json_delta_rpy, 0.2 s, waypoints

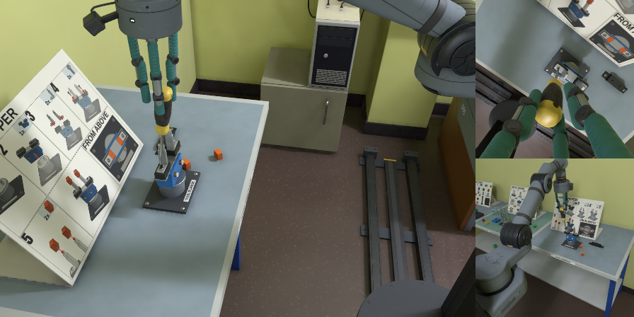R 705 83 287, 3 1 -100, 98 -17 3, 38. Base. Camera 436 707 733, 15 -73 -67, -98 -19 -1

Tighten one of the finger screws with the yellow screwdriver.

{"arm": {"position": {"x": 2.8, "y": 1.5, "z": -4.0}, "rotation": {"roll": 0.9, "pitch": 0.4, "yaw": -18.1}, "grip": 0.25}, "base": {"forward": 0.0, "left": -0.1, "turn_left": 0.0}}
